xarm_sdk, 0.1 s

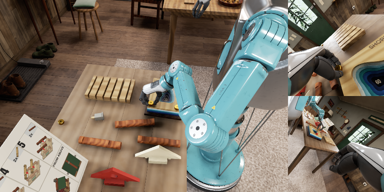R 340 -414 203, 16 30 -94, 47 81 34, 12, tips 16 33 125, 21 60 126, 4 60 125. L 374 250 72, 0 1 -100, -94 -33 0, 19, tips 15 -29 125, 24 -61 125, 6 -64 125. Base. Camera 161 828 748, 27 -64 -72, -92 -40 1
right.set_servo_cartesian([340.0, -413.9, 203.3, 160.1, -0.3, 150.1])
right.set_gripper_position(105)
right.move_thumb(15.5, 33.4, 124.7)
right.move_index(21.1, 60.4, 125.9)
right.move_middle(3.8, 60.0, 125.5)
left.set_servo_cartesian([373.9, 250.2, 71.6, -179.8, 0.4, -70.7])
left.set_gripper_position(165)
left.move_thumb(15.3, -28.9, 124.6)
left.move_index(24.0, -61.4, 125.5)
left.move_middle(6.2, -63.5, 125.3)
base.move(0.0, 0.0, 0.0)

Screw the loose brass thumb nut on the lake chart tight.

right.set_servo_cartesian([339.9, -413.5, 203.5, 160.2, -0.3, 150.1])
right.set_gripper_position(99)
right.move_thumb(15.7, 33.9, 124.2)
right.move_index(21.1, 60.8, 125.8)
right.move_middle(4.1, 60.0, 125.7)
left.set_servo_cartesian([373.4, 251.1, 71.6, -180.3, 0.2, -97.2])
left.set_gripper_position(6)
left.move_thumb(17.3, -54.9, 114.6)
left.move_index(22.0, -47.4, 120.5)
left.move_middle(6.2, -52.5, 120.3)
base.move(-0.1, 0.0, 0.0)
